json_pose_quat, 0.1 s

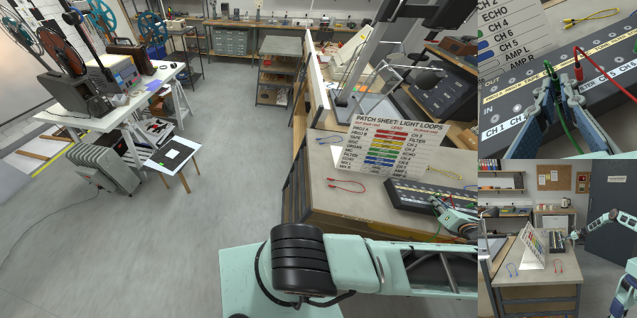R 167 -786 933, 72 -53 -45, -59 -81 0, 10. Base. Camera -4 125 1588, 64 -10 -76, -16 -99 0
{"arm": {"position": [0.167, -0.786, 0.933], "rotation": [0.162, 0.809, -0.266, 0.498], "gripper": 0.010}, "base": [0.000, 0.000, 0.000]}

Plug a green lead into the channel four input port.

{"arm": {"position": [0.167, -0.785, 0.933], "rotation": [0.160, 0.814, -0.268, 0.490], "gripper": 0.000}}
